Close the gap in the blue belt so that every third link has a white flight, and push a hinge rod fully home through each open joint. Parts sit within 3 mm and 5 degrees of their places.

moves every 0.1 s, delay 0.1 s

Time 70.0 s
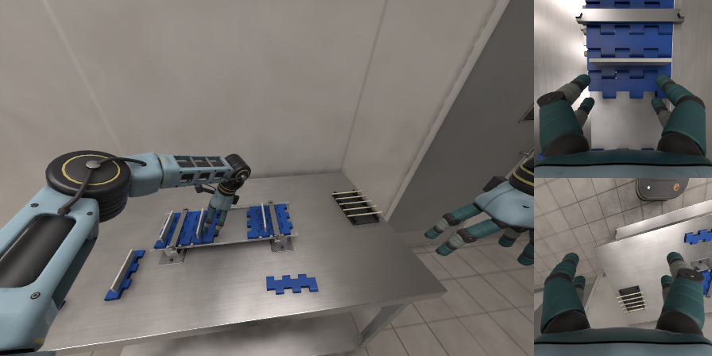C534 R593576300497600500401497515112t519434631i519566631m481566631r481434631e621551236 L448621358457590495490501599084t519551631i519450631m481449631r481551631e425546306

L539502467500530500500
L547506460499536500500
L551506458499540500500
L554507457499541500500
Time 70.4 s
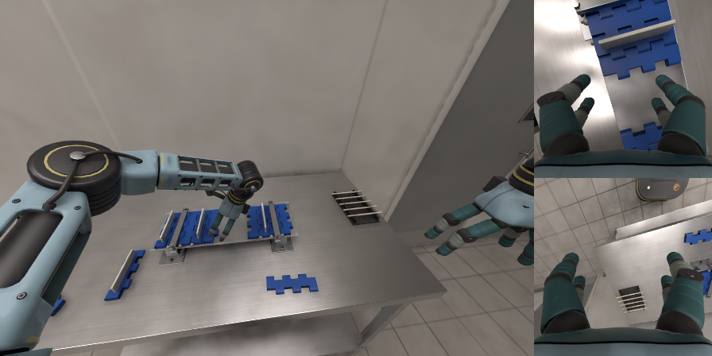C534 R593576300497600500401497515112t519434631i519566631m481566631r481434631e621551236 L458619351456590506515500599084t519551631i519450631m481449631r481551631e425542305

L555508457500541500500e522492501
L555510457499541500500e526494501
L554510457499541500500
L554509457499541499500
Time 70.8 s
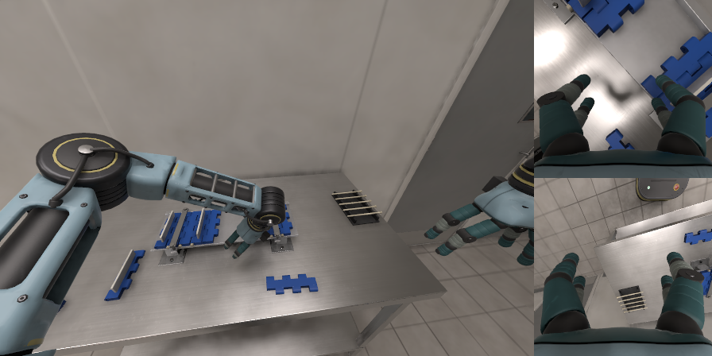C534 R593577301497600500401497515112t519434631i519566631m481566631r481434631e621551236 L479623336465589528564501577084t519551631i519450631m481449631r481551631e431539305

L553508457499541499500
L552509457499541499500
L550510458499539499500r500499500
L542509465500532499500
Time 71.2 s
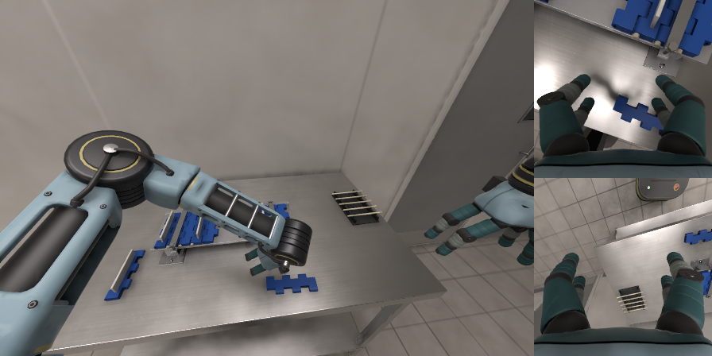C534 R593577301497600500401497515112t519434631i519566631m481566631r481434631e621551236 L497625322481589540592502539084t519551631i519450631m481449631r481551631e441538305

L531506474500524499500
L518503484500514499500
L508502492499507499500
hold
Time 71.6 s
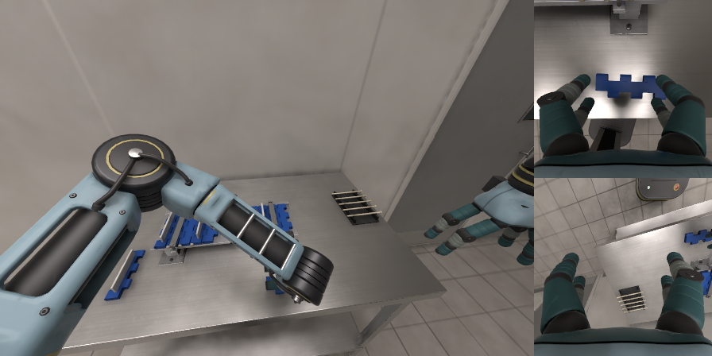C534 R593577301497600500401497515112t519434631i519566631m481566631r481434631e621551236 L509628313494590544600502509084t519551631i519450631m481449631r481551631e448540305

hold
hold
hold
hold
L498513499
